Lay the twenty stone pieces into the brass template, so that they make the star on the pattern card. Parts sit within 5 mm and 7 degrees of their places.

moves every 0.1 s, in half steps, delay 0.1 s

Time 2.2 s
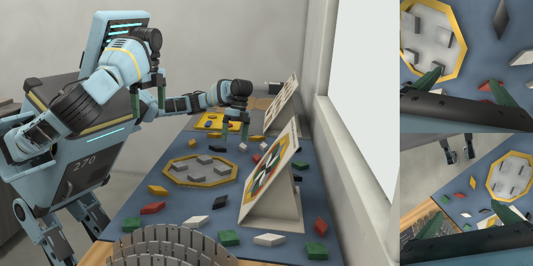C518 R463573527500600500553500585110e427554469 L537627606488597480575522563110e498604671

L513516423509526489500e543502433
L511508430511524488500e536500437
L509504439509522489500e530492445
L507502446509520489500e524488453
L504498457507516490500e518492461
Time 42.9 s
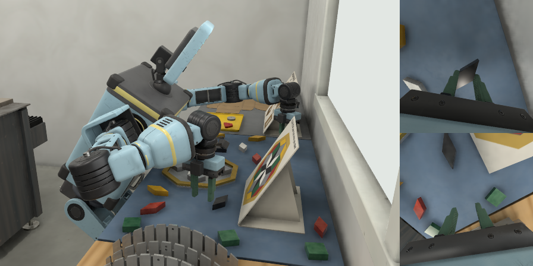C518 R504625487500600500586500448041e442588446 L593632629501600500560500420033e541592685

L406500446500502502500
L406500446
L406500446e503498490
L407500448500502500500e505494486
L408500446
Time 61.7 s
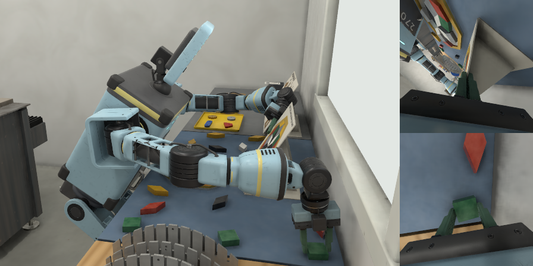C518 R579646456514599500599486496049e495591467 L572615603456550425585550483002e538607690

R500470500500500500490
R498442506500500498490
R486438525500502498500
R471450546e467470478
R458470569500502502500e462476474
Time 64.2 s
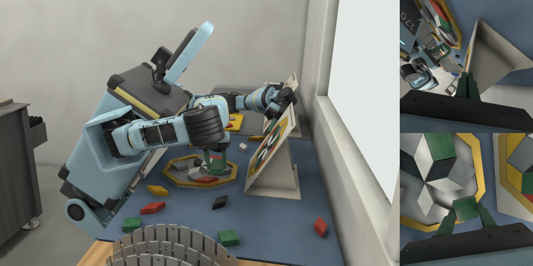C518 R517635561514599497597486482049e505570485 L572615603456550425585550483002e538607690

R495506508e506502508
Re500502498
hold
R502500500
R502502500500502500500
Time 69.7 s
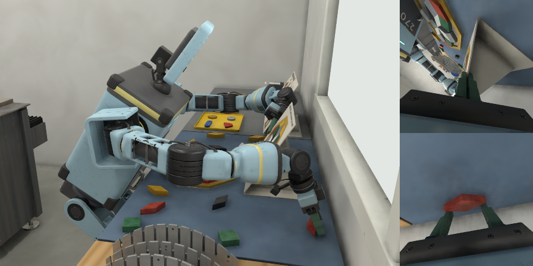C518 R589646484542590492519500598064e494589466 L572615603456550425585550483002e538607690

R456502509e471496478
R472500506
R486496503
R498468500
R502444498500502500488
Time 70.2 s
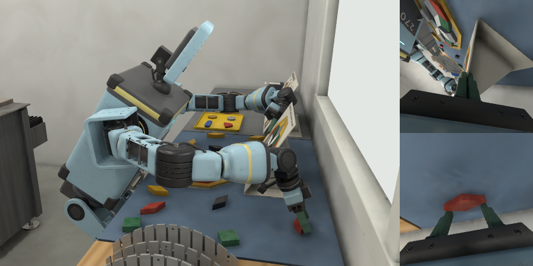C518 R581645486542591492519500598064e487588461 L572615603456550425585550483002e537607690

R500458498500508502500
R500484500500518504500
R498500498502528506500
R496500498502534506500
R494500498502538506500
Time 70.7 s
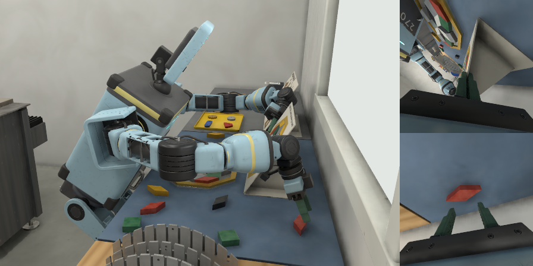C518 R581638485537592487534500594052e489584463 L572615603456550425585550483002e537607690

R494500500502538504500
R496498498502538504500
R496498500502538506500
R494500500504538506500
R492500500504538504500
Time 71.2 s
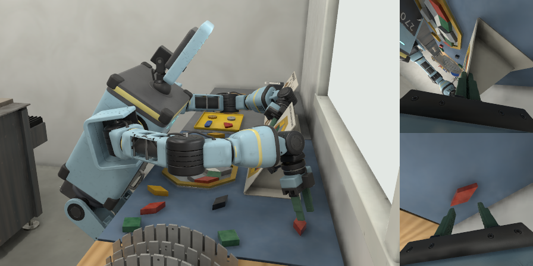C518 R579637486526594477566500575052e493583467 L572615603456550425585550483002e538607690

R492500500504538504500e515494515
R494500500504538504500e515488517
R494498500506536504500
R494498500506538504500
R494500500506538504500
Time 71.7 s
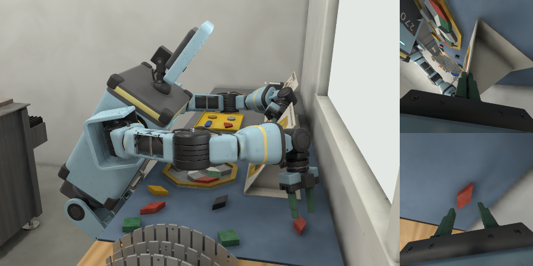C518 R577637485514596475588500547052e497581471 L572615603456550425585550483002e538607690

R494500502506536504500
R494500502504530502500
R496500502502522500500
R498500500502512500500
hold
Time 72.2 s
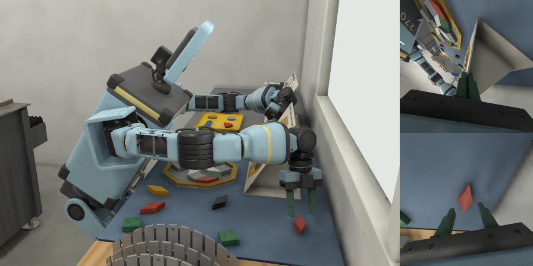C518 R576637486505597476598500521052e500582474 L572615603456550425585550483002e538607690

hold
hold
R502520500
R502538502
R502540502
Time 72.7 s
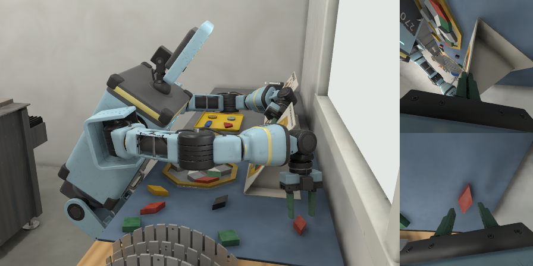C518 R576640486505597477598500520052e500583474 L572615603456550425585550483002e538607690

R502528500
R500516500
hold
hold
R500500500500500500460
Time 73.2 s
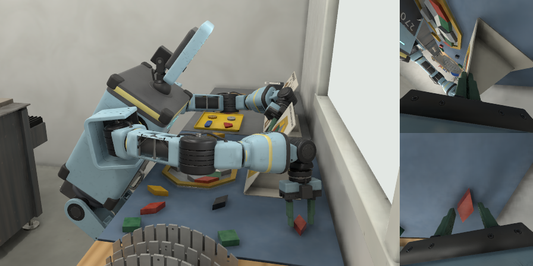C518 R576645486505597477598500521052e501586474 L572615603456550425585550483002e538607690

R500500500500500500460
R500500500500500500460
R500500500500500500465
R500496500
R500470500
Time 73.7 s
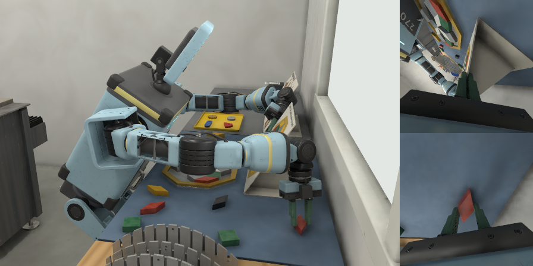C518 R576645486505597477598500521033e501586474 L572615603456550425585550483002e538607690

R496442498500502500500
R478438493500516500500
R457452487500530500500
R435470482500536500500
R419486483500536502500
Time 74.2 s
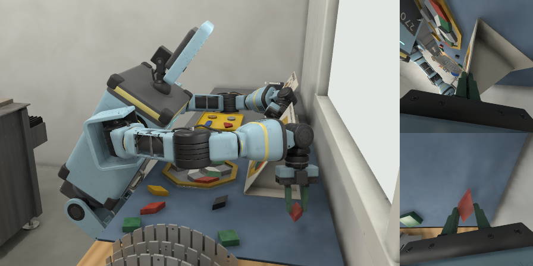C518 R570633484502597476600499506033e498581471 L572615603456550425585550483002e538607690

R411496485500538502500
R409498492500538502500e443494459 L500500498
R408498500500536500500 L497500484
R408500510500536500500 L494500466
R411502522500538502500 L491500444
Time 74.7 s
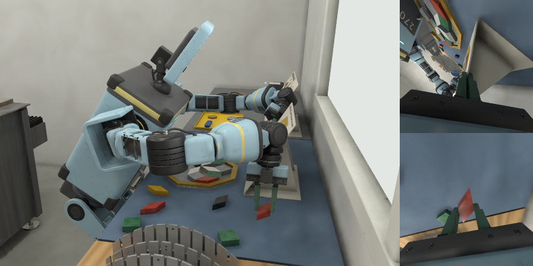C518 R545632482494597476596499471033e482579460 L572615601456550425585550483002e538607689

R416502533502538502500 L488500431e516496465
R425500547500536502500 L485500427e516494463
R431500556500536502500 L483500427e516498459
R438500566500538500500 L486500429e515500455
R444500572502538500500e506488506 L486500429e513498455
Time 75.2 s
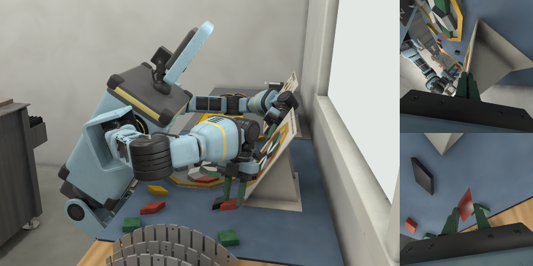C518 R524632494486597480580499440033e474580455 L568615582456550425585550483002e542607679

R451500577502536502500e517484511 L485500427e513496451
R453500579502536502500e525484514 L485500425e513496447
R457500581500538502500 L485502427e511498445
R461500585500538500500 L488500429e507498447
R463500584502536500500 L490502442e505496456
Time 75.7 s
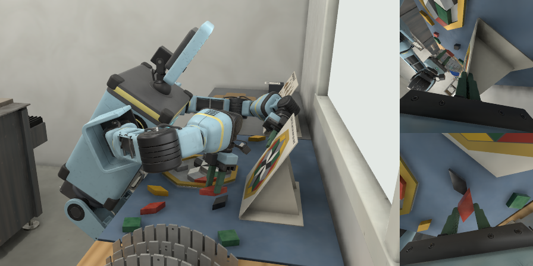C518 R511632515480597486554499416033e478577458 L564615561456550425585550483002e545606665

R463500586502536500500 L491502456500500500537
R463500584502538500500 L497502478
R461500583500538502500
R459500583500536502500
R457498583502536500500e535468544
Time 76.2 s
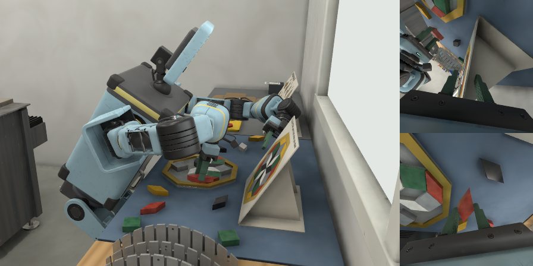C518 R501632537476597494522499402033e489572466 L563615554456550425585550483039e546606657

R451498577502538500500e531470544 L503500512
R446500571502538500500e527470542 L504498526
R454514559502536500500 L509500550
R463526542502534502500 L512502569502502498513
R479520523502522502500 L509506574510512493500
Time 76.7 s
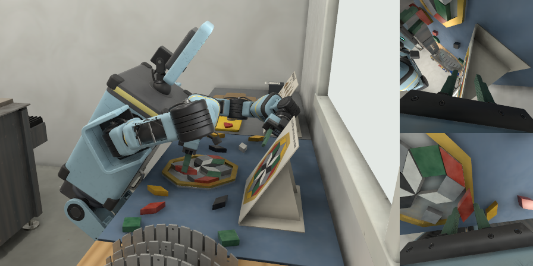C518 R488634556476597503487500401033e497564478 L565615562456550425585550483039e546606662

R494508506 L500512570517522489500e501474518
L499520582523526485500e498470526
L502522600523528483500e494478534
L505524610521528483500e492482539
L505526612521528481500e491482543
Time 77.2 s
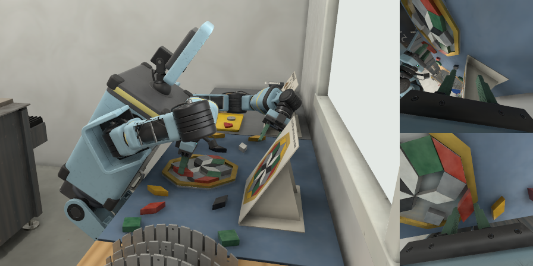C518 R486636557476597505481500402033e499565479 L566620585450567445587542473052e545602672

L503526612519528479500e487482549
L505524614519528479500
L507524614519528479500
L507524612517528477500
L507524610514528475500e474488558
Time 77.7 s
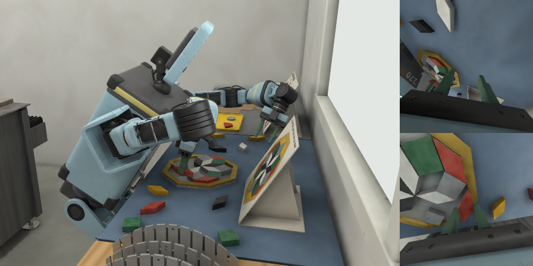C518 R486636557476597505481500402033e499565479 L567627616454584471585531457052e540598685

L507522612514528475500e468474562
L509522610512528475500e464478562
L511522610510528475500e460492561
L511522608509526475500e458500559
L511520610508528473500e448496563
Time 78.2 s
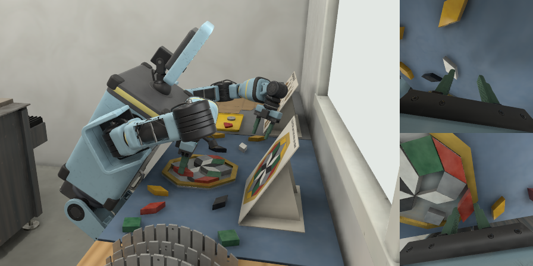C518 R486636557476597505481500402033e499565479 L569633647471595490577517438052e531595702

L507514608506528474500
L508506602504526472500
L509516588504526472500
L508522564502526474500
L506516532501516484500
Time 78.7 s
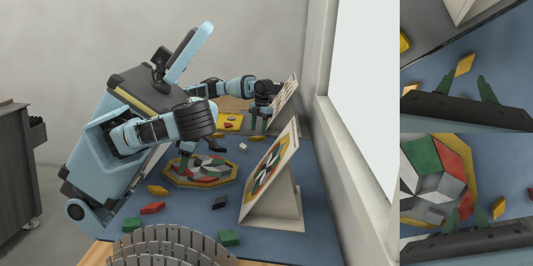C518 R486636557476597505481500402033e499564480 L572637673495600499561502421052e515595719

L503504510
hold
hold
R500506502 L502516498
R500514504 L502530498
R502522506 L502534498
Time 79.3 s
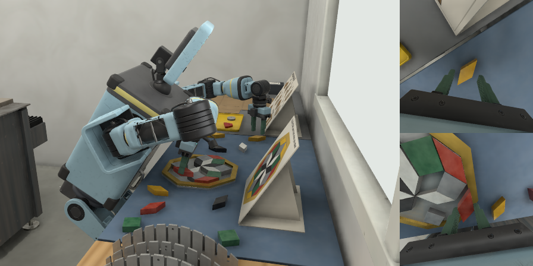C518 R486636557476597505481500402033e499565480 L572640676500600500558500418052e511596722

R504524508 L502526500
R502524504500502498500 L500516500
R500522500 L500506500500500500473
R500514498500500500500
R500506498
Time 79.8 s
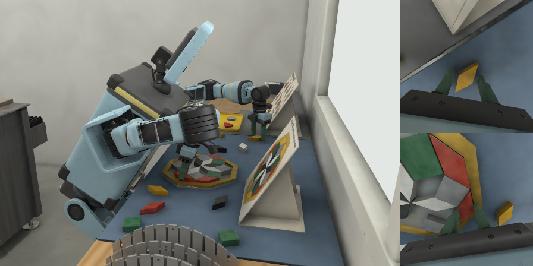C518 R487643559477597505480500402033e502568482 L572646675500600500558500418047e511598722

hold
R500502500500500500514 L500500500500500500490
R500502500500500500508 L500500500500500500490
hold
hold
